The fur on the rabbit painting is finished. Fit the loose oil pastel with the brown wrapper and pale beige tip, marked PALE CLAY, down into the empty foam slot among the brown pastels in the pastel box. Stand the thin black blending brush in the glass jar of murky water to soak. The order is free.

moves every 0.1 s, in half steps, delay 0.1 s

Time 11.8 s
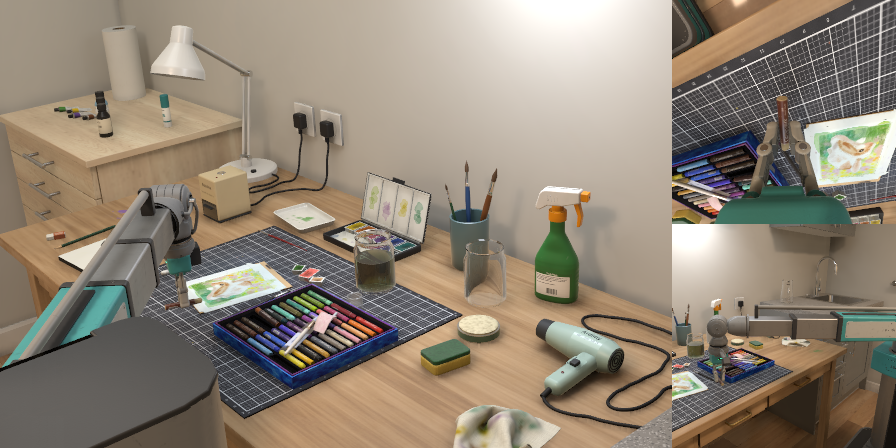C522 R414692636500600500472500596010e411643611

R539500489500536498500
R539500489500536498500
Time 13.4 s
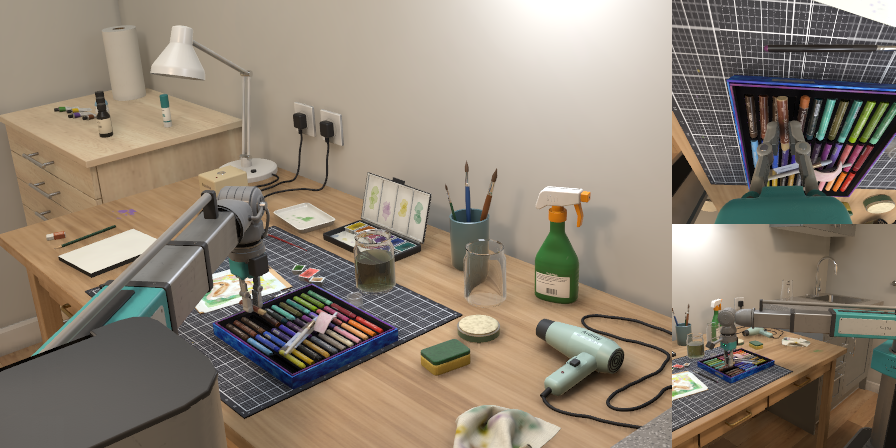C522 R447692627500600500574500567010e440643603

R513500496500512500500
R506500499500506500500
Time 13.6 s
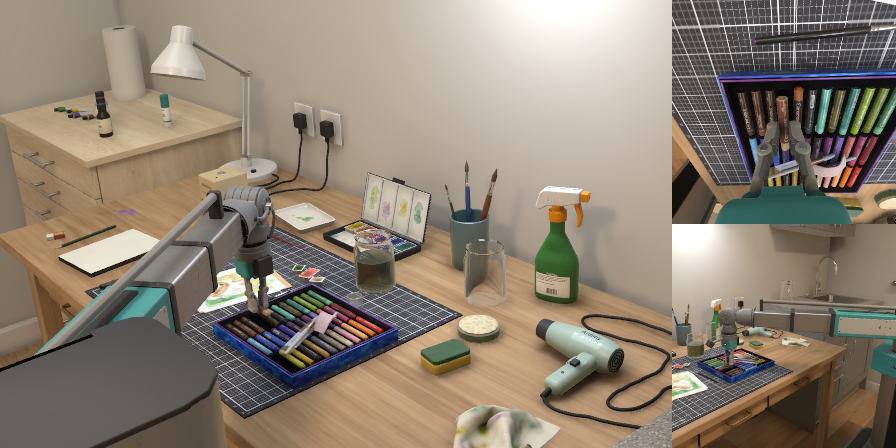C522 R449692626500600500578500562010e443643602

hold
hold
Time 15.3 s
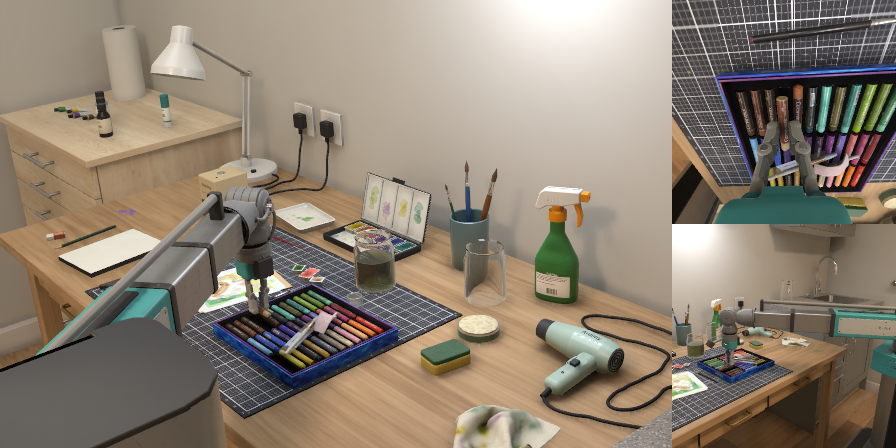C522 R449692626500600500579500561010e443644602

R500508500
R500508500
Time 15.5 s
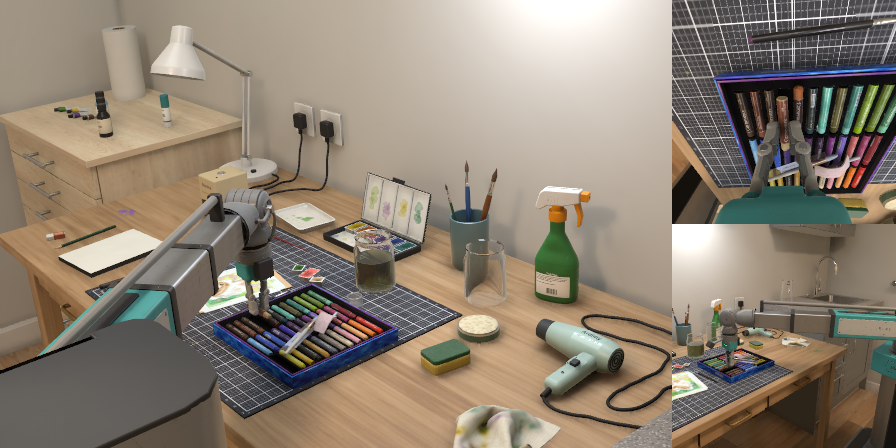C522 R449693626500600500579500561010e443644602

R500508500
R500508500
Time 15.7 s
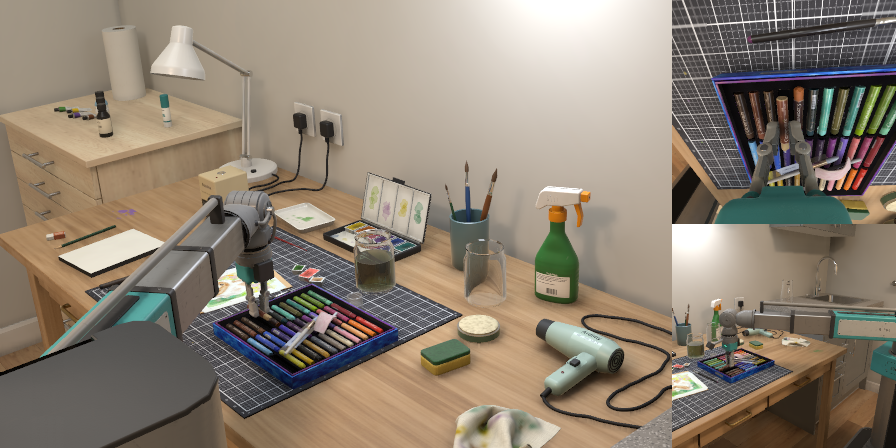C522 R449694626500600500579500561010e443645602

R500510500
R500510500
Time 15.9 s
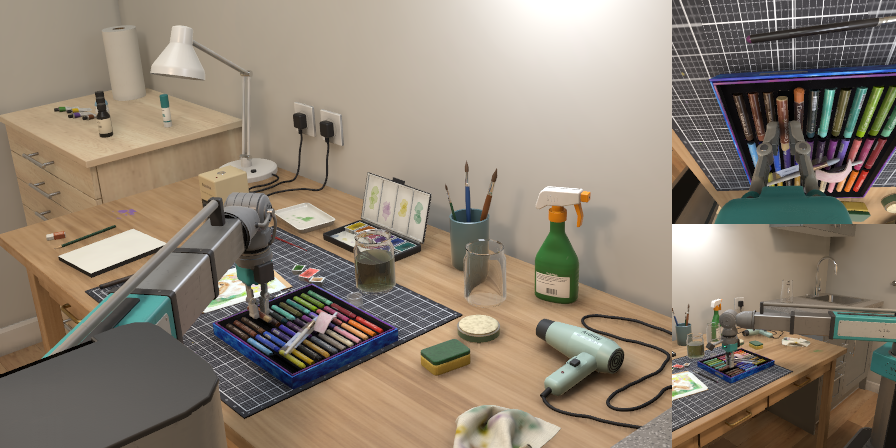C522 R449695626500600500579500561010e443646602

R500508500
R500508500
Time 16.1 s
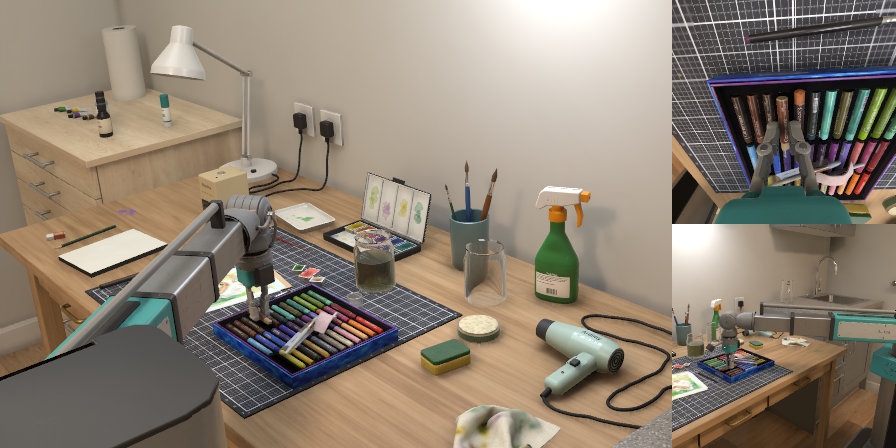C522 R449696626500600500579500561010e443647602

R500506500
R500506500
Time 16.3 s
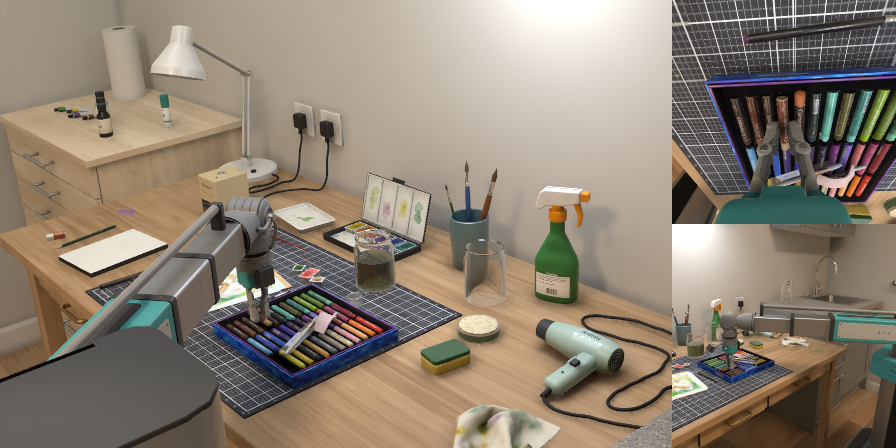C522 R449697626500600500579500561010e443649602

R502498500
R502498502
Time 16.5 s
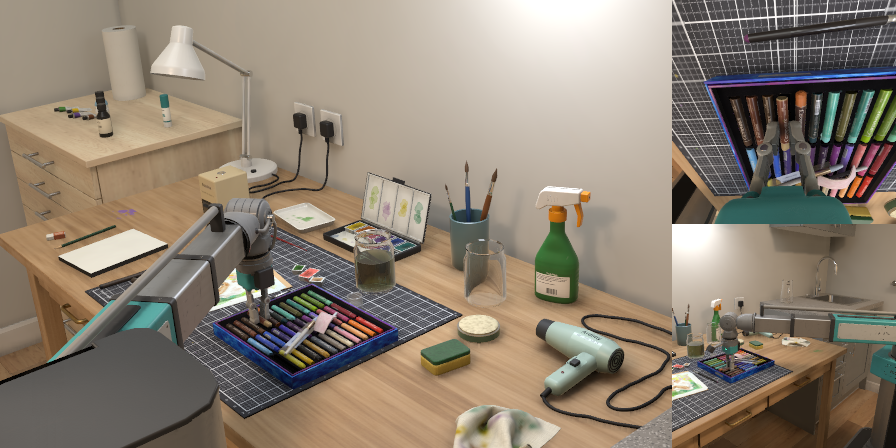C522 R449697626500600500579500561010e443649602

hold
hold
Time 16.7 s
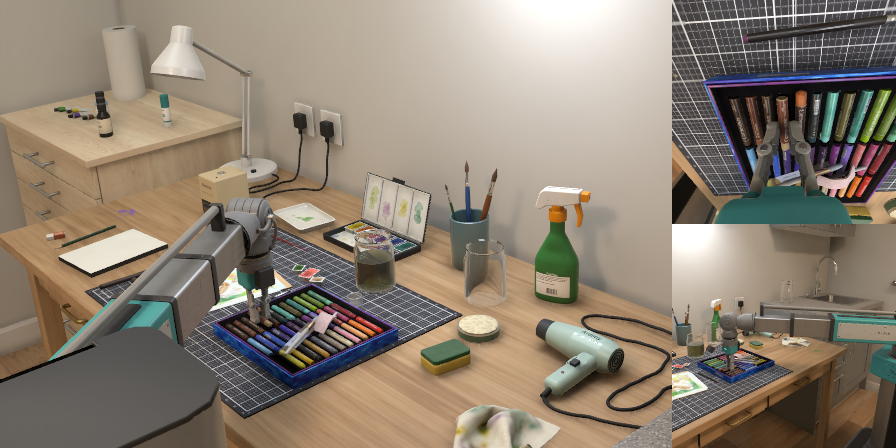C522 R450697626500600500579500561010e443648602

hold
hold
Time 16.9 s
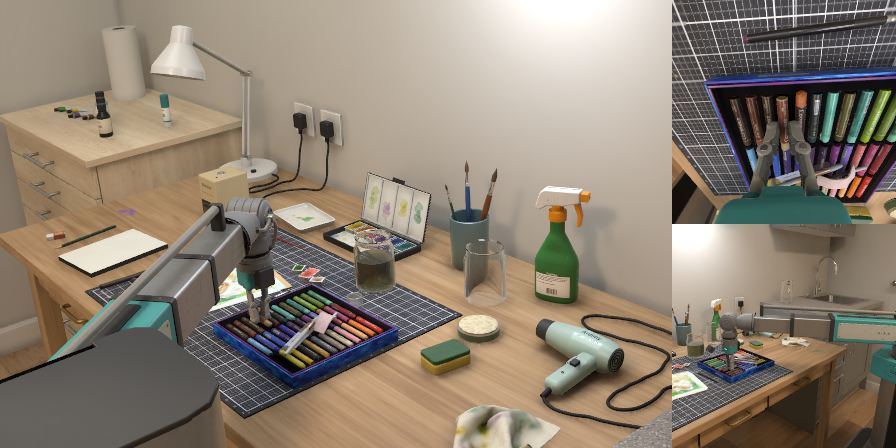C522 R449697626500600500579500561010e443648602

R500500500500500500515
R500500500500500500505
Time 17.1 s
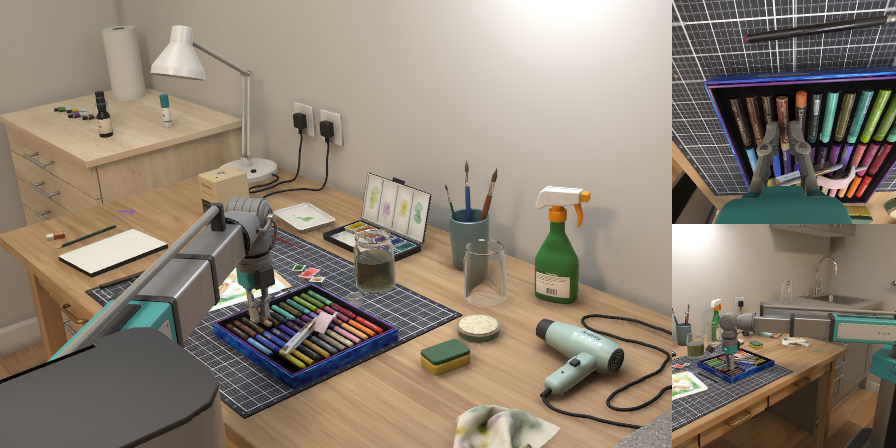C522 R449697626500600500579500561010e443648602

hold
hold
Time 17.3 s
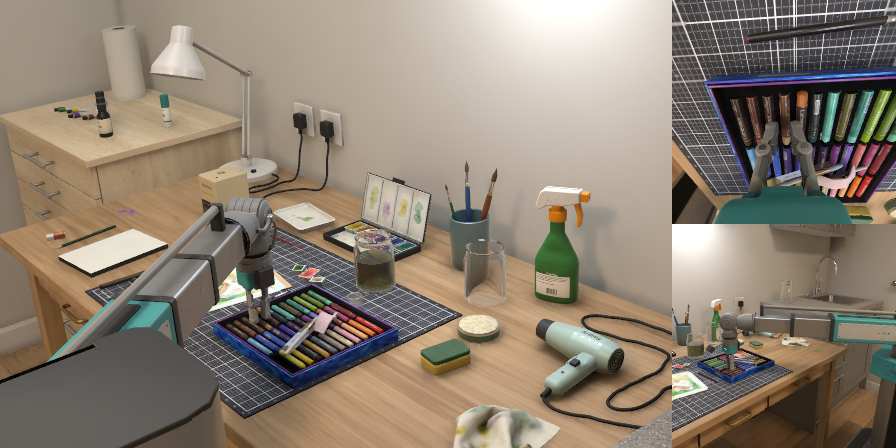C522 R449697626500600500579500561015e443648602

hold
hold
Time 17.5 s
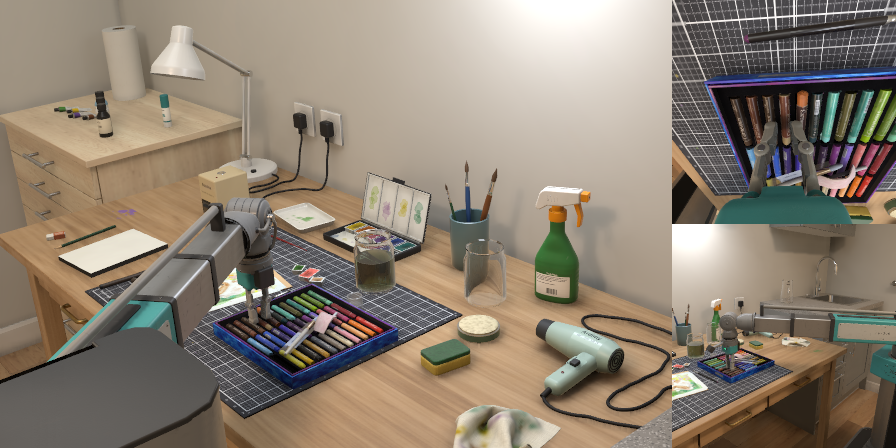C522 R449697626500600500579500561015e443648602

R500496500
R500486500e500486500
